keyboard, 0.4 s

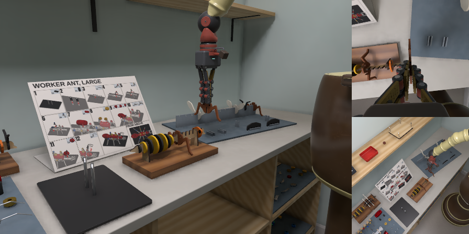R 121 152 973, 0 100 1, 79 -1 62, 5. Base. Camera 338, 0 23 97, 100 0 0

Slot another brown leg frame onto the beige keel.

> a49 s64 q2 x5
